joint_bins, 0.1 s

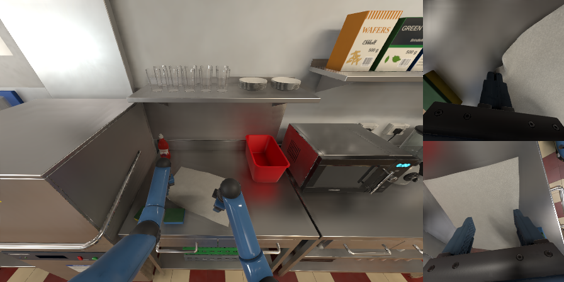R joints -23 15 116 0 -110 -47, 516 -33 126, 34 14 -93, -89 37 -27, 70. L joints 4 36 66 -7 -105 -158, 628 279 33, -6 11 -99, 46 -88 -13, 2. Torso joints 730. Camera 118 1 774, 82 1 -58, 1 -100 0

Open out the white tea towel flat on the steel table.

128 128 128 128 128 128 191 128 128 127 127 128 127 0 128
